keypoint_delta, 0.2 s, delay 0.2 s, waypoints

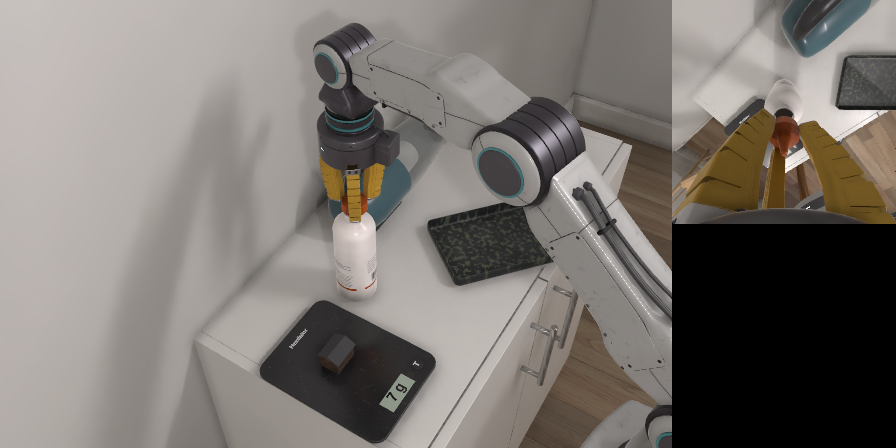R -12 760 774, 0 100 0, 86 0 51, 34. Camera 1768, -4 72 69, 100 5 0

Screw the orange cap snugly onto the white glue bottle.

R498526508526500515474500485
